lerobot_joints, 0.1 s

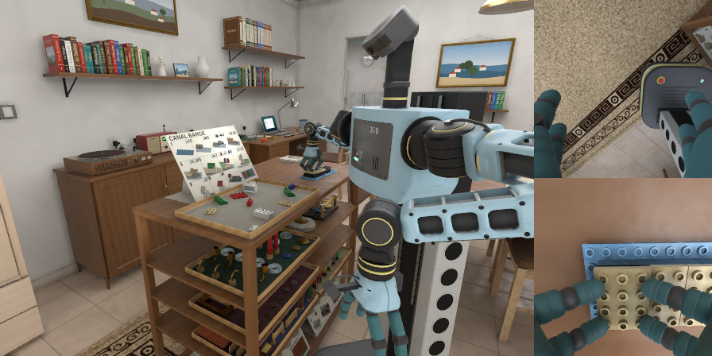R joints -60 29 86 102 -115 104 -89, 34 -657 30, 2 -3 -100, -80 -60 0, 27, tips 19 -22 109, 19 22 109, -19 22 109, -19 -21 108. L joints 72 100 -93 137 -103 74 -51, 283 343 -1, 0 0 -100, 0 -100 0, 112, tips 19 66 131, 19 -66 131, -19 -66 131, -19 66 131. Torso joints 670. Base. Camera 544 734 421, -19 -94 -27, -98 20 -2
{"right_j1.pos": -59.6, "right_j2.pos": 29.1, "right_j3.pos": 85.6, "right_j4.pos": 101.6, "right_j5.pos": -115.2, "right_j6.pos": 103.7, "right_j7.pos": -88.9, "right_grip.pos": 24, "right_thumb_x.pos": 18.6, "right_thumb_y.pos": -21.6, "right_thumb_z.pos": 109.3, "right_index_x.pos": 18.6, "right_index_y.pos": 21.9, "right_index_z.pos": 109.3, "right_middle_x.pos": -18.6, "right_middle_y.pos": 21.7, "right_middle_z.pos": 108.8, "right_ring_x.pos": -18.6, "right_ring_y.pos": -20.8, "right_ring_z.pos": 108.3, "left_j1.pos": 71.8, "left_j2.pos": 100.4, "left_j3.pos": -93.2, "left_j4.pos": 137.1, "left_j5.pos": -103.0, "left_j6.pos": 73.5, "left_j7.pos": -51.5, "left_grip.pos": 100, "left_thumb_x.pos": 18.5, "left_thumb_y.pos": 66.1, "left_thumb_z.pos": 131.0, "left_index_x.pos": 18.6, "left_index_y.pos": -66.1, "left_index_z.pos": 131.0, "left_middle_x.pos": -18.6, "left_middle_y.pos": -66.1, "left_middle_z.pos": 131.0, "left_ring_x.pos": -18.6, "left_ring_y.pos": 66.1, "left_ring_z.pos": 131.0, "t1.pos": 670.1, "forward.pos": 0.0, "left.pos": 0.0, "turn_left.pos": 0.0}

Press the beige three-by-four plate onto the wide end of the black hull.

{"right_j1.pos": -59.1, "right_j2.pos": 29.0, "right_j3.pos": 84.0, "right_j4.pos": 100.5, "right_j5.pos": -115.9, "right_j6.pos": 102.2, "right_j7.pos": -89.3, "right_grip.pos": 11, "right_thumb_x.pos": 18.6, "right_thumb_y.pos": -18.6, "right_thumb_z.pos": 108.3, "right_index_x.pos": 18.6, "right_index_y.pos": 16.4, "right_index_z.pos": 106.5, "right_middle_x.pos": -18.6, "right_middle_y.pos": 16.7, "right_middle_z.pos": 106.8, "right_ring_x.pos": -18.6, "right_ring_y.pos": -15.7, "right_ring_z.pos": 105.9, "left_j1.pos": 71.9, "left_j2.pos": 100.2, "left_j3.pos": -93.0, "left_j4.pos": 137.3, "left_j5.pos": -103.0, "left_j6.pos": 73.8, "left_j7.pos": -51.1, "left_grip.pos": 100, "left_thumb_x.pos": 18.5, "left_thumb_y.pos": 66.1, "left_thumb_z.pos": 131.0, "left_index_x.pos": 18.6, "left_index_y.pos": -66.1, "left_index_z.pos": 131.0, "left_middle_x.pos": -18.6, "left_middle_y.pos": -66.1, "left_middle_z.pos": 131.0, "left_ring_x.pos": -18.6, "left_ring_y.pos": 66.2, "left_ring_z.pos": 131.0, "t1.pos": 669.6, "forward.pos": 0.0, "left.pos": 0.0, "turn_left.pos": 0.0}
